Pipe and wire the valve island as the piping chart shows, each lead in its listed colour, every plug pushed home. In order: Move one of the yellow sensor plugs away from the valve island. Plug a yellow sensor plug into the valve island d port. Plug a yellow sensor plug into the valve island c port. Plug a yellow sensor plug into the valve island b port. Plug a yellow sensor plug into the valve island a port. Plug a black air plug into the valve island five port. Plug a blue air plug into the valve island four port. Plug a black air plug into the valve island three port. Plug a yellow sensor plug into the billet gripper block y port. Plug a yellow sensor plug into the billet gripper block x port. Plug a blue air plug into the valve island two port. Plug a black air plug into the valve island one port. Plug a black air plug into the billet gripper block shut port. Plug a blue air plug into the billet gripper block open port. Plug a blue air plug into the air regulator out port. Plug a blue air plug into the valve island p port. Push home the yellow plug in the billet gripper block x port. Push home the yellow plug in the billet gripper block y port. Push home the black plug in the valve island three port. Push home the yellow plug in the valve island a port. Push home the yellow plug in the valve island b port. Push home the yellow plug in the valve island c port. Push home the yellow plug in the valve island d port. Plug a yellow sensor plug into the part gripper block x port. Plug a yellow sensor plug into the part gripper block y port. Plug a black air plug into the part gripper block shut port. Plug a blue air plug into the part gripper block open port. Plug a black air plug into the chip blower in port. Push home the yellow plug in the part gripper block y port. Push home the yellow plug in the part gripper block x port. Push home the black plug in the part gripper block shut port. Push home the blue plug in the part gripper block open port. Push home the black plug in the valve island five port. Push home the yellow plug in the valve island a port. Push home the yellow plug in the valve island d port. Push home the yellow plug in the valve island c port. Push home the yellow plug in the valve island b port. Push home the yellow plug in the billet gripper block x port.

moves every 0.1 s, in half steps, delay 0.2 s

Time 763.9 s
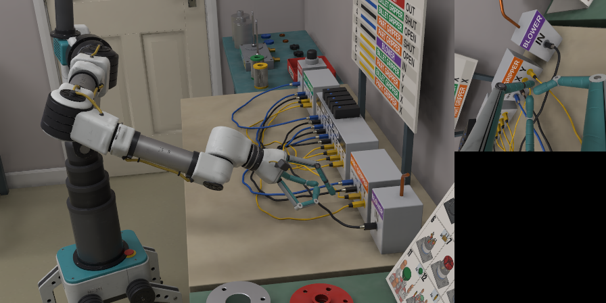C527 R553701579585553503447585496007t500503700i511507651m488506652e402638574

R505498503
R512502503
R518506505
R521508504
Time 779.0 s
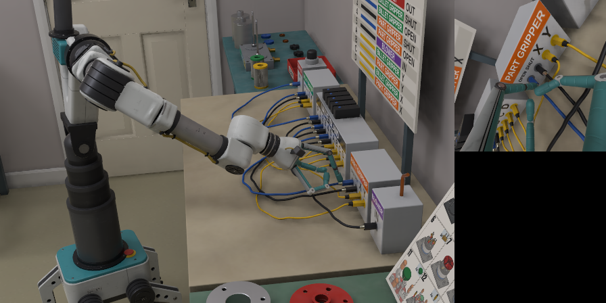C527 R564707607584554503446584495016t500512693i513507646m486508646e426624579

R524498504
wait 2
R517498504
R511498502
R501500503
R492498502t500472510
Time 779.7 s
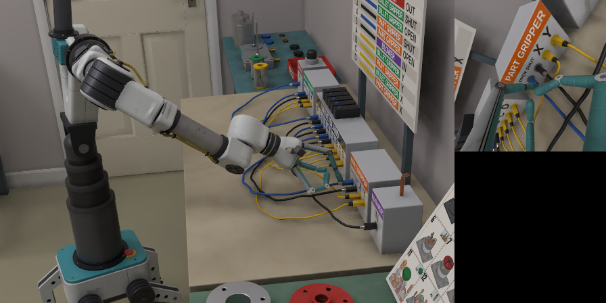C527 R564707607584554503446584495016t500512694i513507646m486508646e427623580

R484494502t500474509
R478486500t500475508
R470472502t500486505
R458468501t500512497
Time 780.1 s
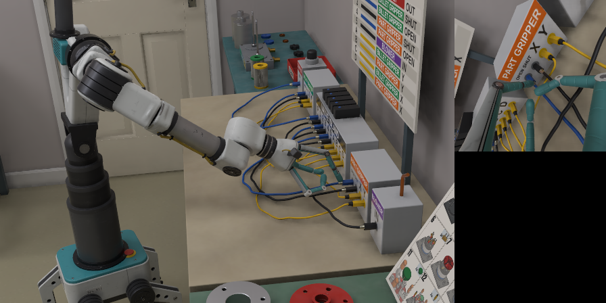C527 R562708607584553503447584495009t500498699i513507646m486508646e424623579

R464464503t500517496
R476474503t500514496
hold
hold
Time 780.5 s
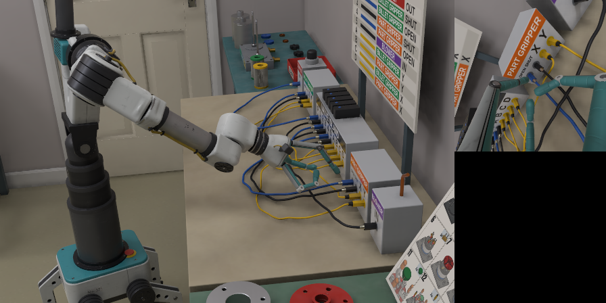C527 R557704606585552503448585496012t500494702i513507646m486508646e419619579

hold
hold
hold
R498492511
R497488519501500503500
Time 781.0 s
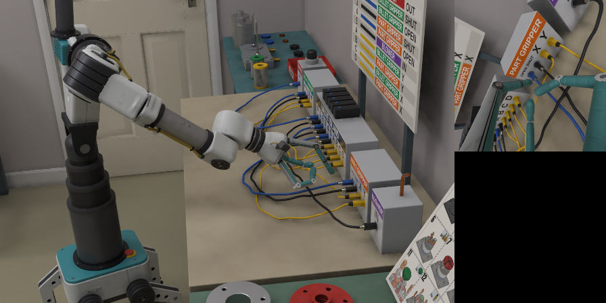C527 R556702606585552503448585496008t500500700i513507646m486508646e417618579

R495480535500500507500
R493474550499500509500
R490472568498500511500
R489472584499500509500
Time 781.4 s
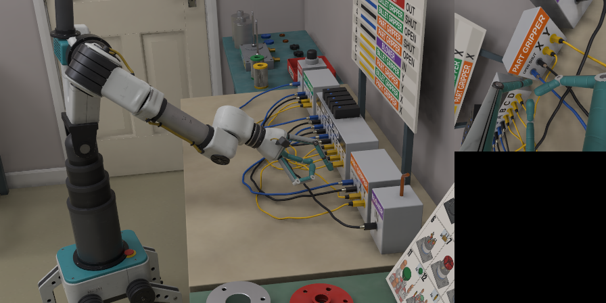C527 R555701610584555503446584496008t500500700i513507646m486508646e419615580

R488478598500500507500
R488484608499500504500
R488492612
R489494613
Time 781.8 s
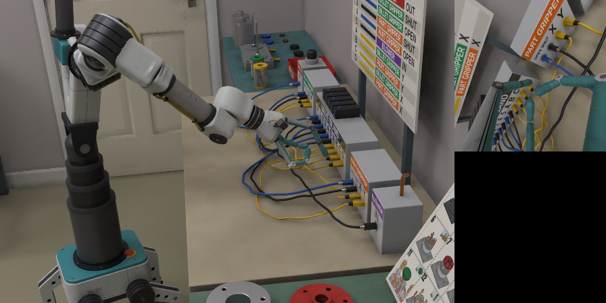C527 R554697624581559503441581495008t500500700i513507646m486508646e426601588

R488496615
R485494615
R484496617
R486496614
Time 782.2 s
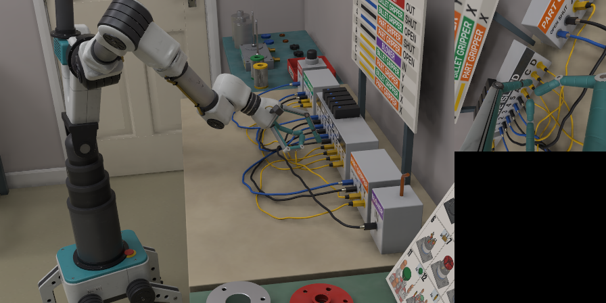C527 R552697644580560502441580495008t500500700i513507646m486508646e437594596

R488498600
R489496584
R492496559
R493496539
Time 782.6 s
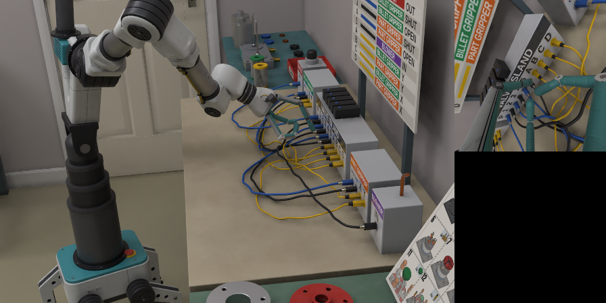C527 R550697663580560502441580495008t500500700i513507646m486508646e448592604

R496498521
hold
hold
hold
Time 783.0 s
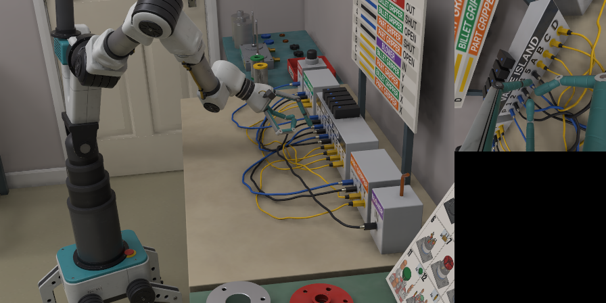C527 R549697669580559502441580495008t500500700i513507646m486508646e454592608

hold
R503506499501500498500
R508516498501500496500
R516534498501500491500
R521546497501500488500
R521550497501500488500
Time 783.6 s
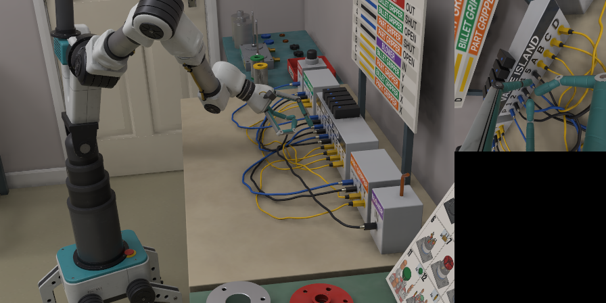C527 R550698669581559503441581495008t500500700i513507646m486508646e455594608

R517544497501500491500
R511532498
R507522500501500496500
R508510503
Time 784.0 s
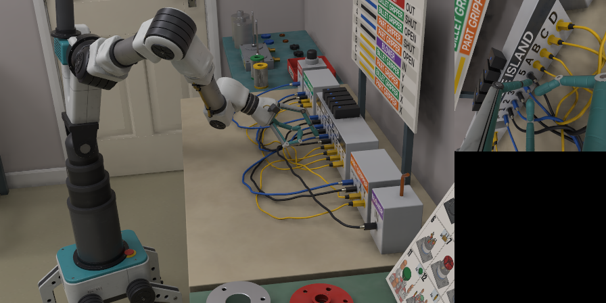C527 R554706669584554503446584495008t500500700i513507646m486508646e461606605

R509502504
R512496503
R515494503
R517494504
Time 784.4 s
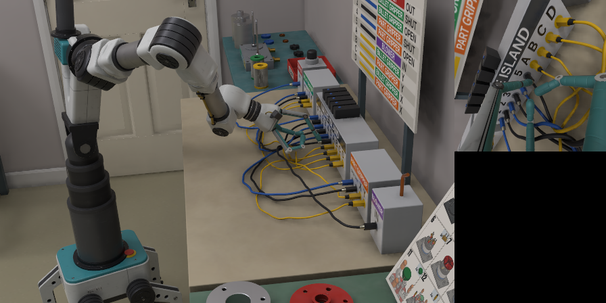C527 R556709669585552503448585496008t500500700i513507646m486508646e463610605

R518492502t500496502
R518492502t500493503
R521492502t500491504
R521494502t500488505
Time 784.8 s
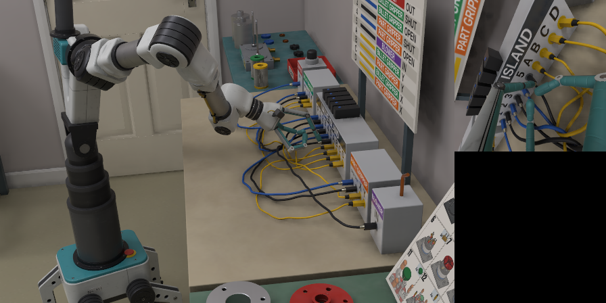C527 R558708669585552503448585496013t500507696i513507646m486508646e463609605

R519494503
R518496502t500485506
Rt500483507
R513498502t500481508
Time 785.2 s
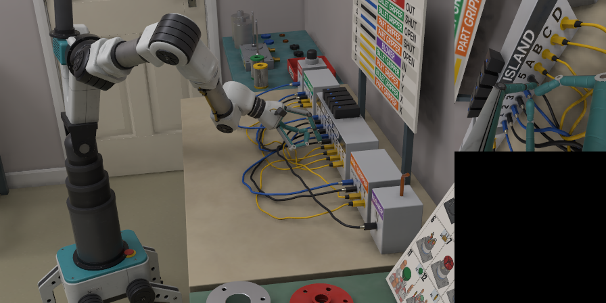C527 R559707669585553503447585496016t500512694i513507646m486508646e463608606

Rt500478509
Rt500476510
Rt500475510
Rt500474510
Rt500473510
R518496502t500472510
hold
R522494503
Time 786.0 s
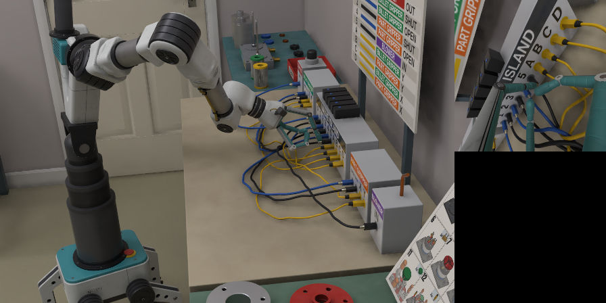C527 R559708669584554503447584496015t500510694i513507646m486508646e463608606

hold
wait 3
R515496503
R506496502
R494494501
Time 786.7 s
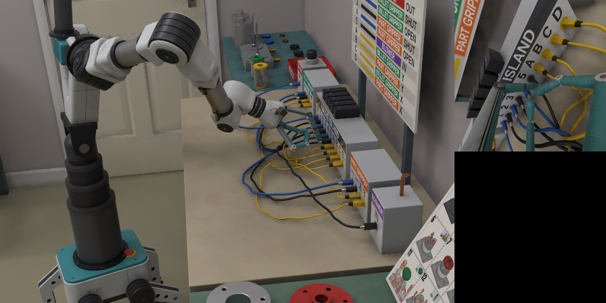C527 R559707669584554503446584496015t500511693i513507646m486508646e464608606

R486492500
R481486497
R478486490t500495503
R477488473t500513497
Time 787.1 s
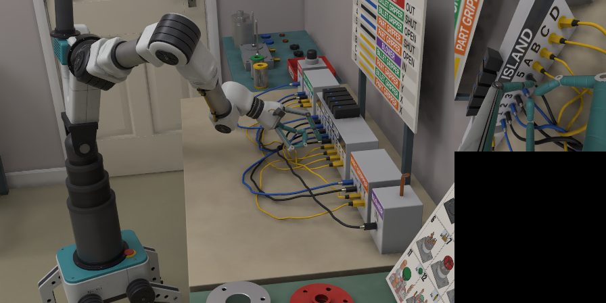C527 R558707669585553503447585496013t500493701i513507646m486508646e463608605

R488492456t500515496
R497504455t500511496
R501512462
R503518478
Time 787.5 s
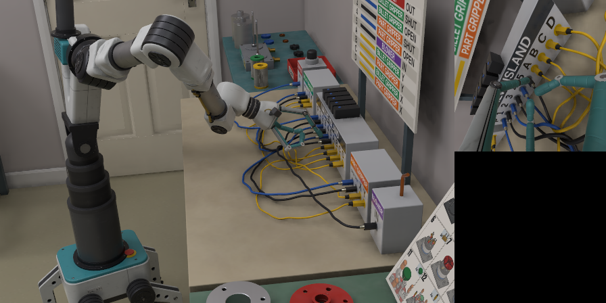C527 R555706665585552503448585496011t500495701i513507646m486508646e458608601

R506516492
R507510500
R511502502
R513498502
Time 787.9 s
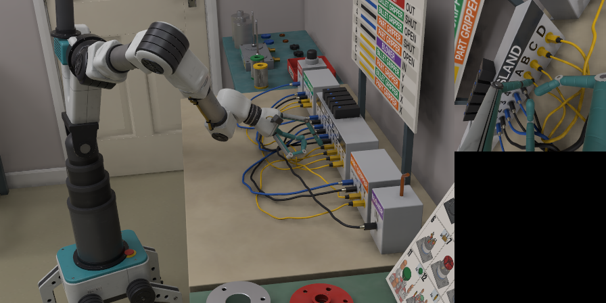C527 R556709660585552503448585496008t500500699i513507646m486508646e456611598

R513494502
R518494502
R518494502t500496503
R521492502
